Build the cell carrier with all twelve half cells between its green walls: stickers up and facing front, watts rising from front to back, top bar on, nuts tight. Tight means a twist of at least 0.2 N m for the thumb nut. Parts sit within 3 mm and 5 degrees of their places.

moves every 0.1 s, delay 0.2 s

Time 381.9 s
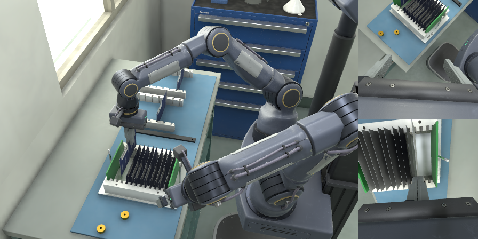C543 R459731467498600493403500524000e528659510 L500700394478585548591500542110e585633391

hold
R501500501
R502503501499500500500
R502507501
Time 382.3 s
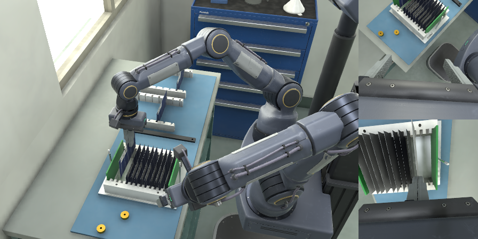C543 R459731467498600492403500524000e528659510 L500700394478585549591500542110e585633391

R501508501
R501507501
R501507502
R502507503
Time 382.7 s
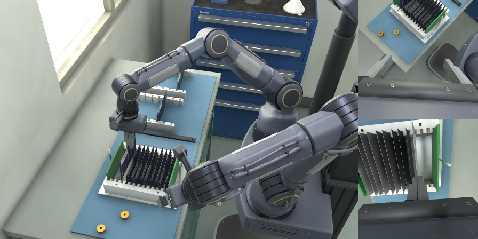C543 R459735467498600491403500524000e527660510 L500700394478585549591500542110e585633391

R501508502501500500500
R501509500503500500500
R501514498505500499500
R500517497506500499500
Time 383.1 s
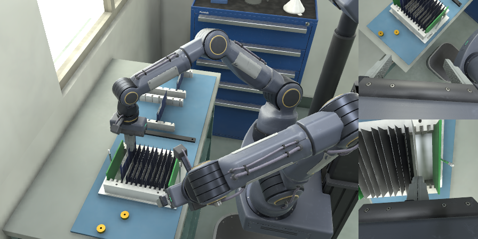C543 R459739468498600493403500524000e526661509 L500700394478585549591500542110e585633391

R500516498
R501513500501500500500
R502508501
hold
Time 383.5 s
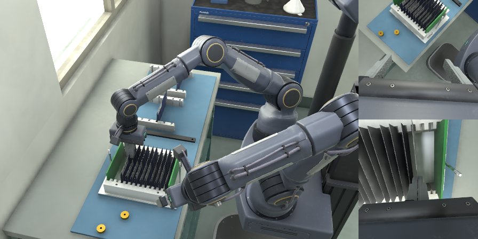C543 R459746467500600499403500524000e524665506 L500700394478585549591500542110e585633391

hold
hold
hold
R501499501
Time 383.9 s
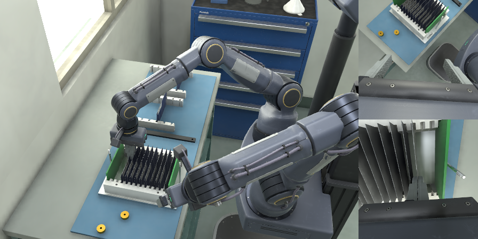C543 R459746467500600499403500524000e524665506 L500700394478585549591500542110e585633391

hold
R501499502
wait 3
R501500500500500500510
R501500500500500500508
hold
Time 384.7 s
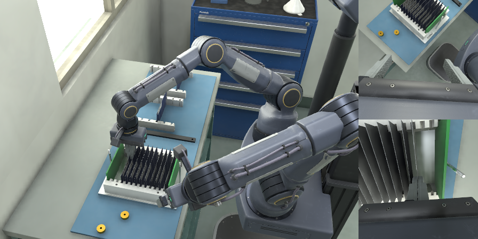C543 R459746467500600499403500524000e524665506 L500700394478585549591500542110e585633391

hold
hold
hold
hold
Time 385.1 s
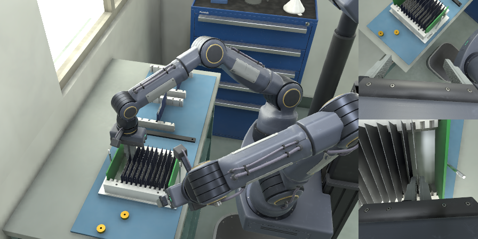C543 R459747467500600499403500524006e524665506 L500700394478585549591500542110e585633391

hold
R502490501
R502479501
R502466502
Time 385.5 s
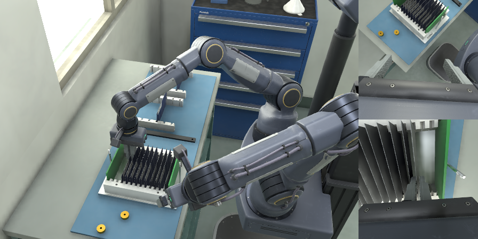C543 R459745467500600499403500524006e524665506 L500700394478585549591500542110e585633391

R502458505500500500514
R506465517
R511479532
R514491545
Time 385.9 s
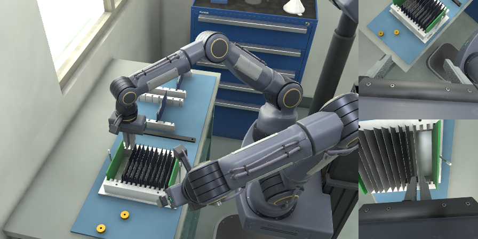C543 R460730470500600499403500524006e528659508 L500700394478585549591500542110e585633391

R516497551
R518499553
R518499553
R518499554
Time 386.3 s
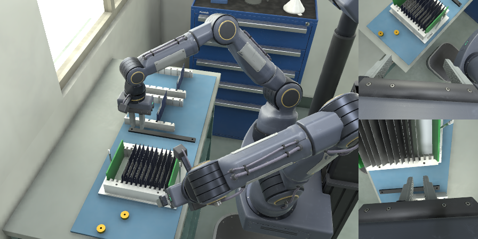C543 R467728491500600499403500524020e537651522 L500700394478585549591500542110e585633391

R518499554
R518499555
R517500554
R518500554501500500500
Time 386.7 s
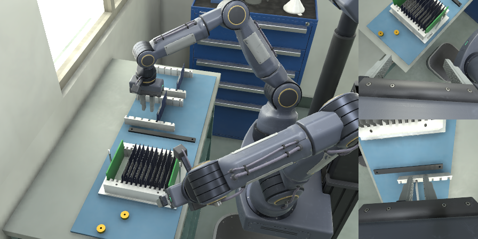C543 R474728514500600499403500524020e547646535 L500700394478585549591500542110e585633391

R518502554
R516510551
R514521544
R510534529
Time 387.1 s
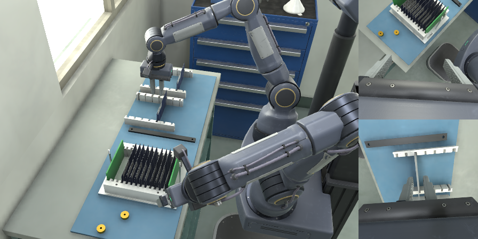C543 R482730537499600499403500524020e555644544 L500700394478585549591500542110e585633391

R506543515
R503537506
R502524501
R501511500
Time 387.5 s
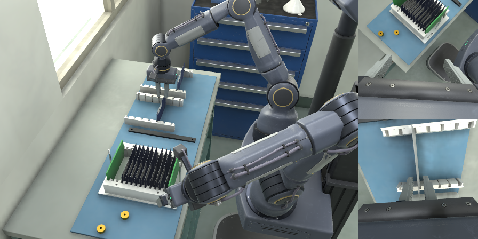C543 R485746545500600499403500523020e552648548 L500700395478585548591500542110e585633391

hold
R501499500
R501499500500500500480
R501499500
hold
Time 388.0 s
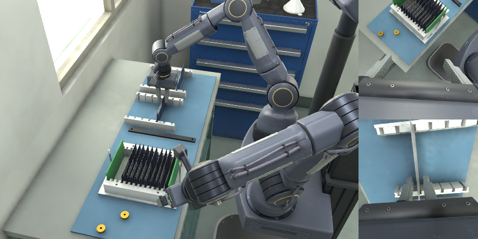C543 R485749545500600500403500524020e551649549 L500700394478585548591500542110e585633391

hold
hold
hold
hold
hold
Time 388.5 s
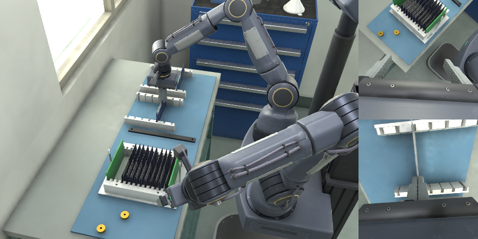C543 R485749545500600500403500524000e551649549 L500700394478585548591500542110e585633391

R501492500
R501482500
R500467499
R500457496
R497455486
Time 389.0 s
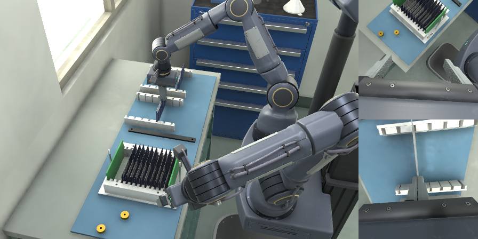C543 R485744545500600500403500524000e554646548 L500700394478585548591500542110e585633391

R492458476
R487466465499500500500
R485476457
R484486453498500500500
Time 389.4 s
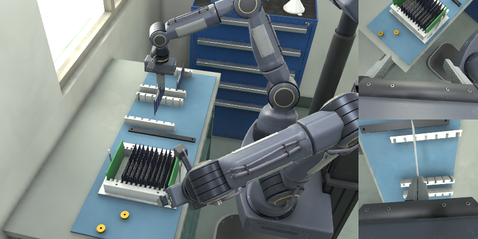C543 R482725538499600500403500524000e556643543 L500700394478585548591500542110e585633391

R484491451
R483495450498500500500
R483497451
R483499451499500501500
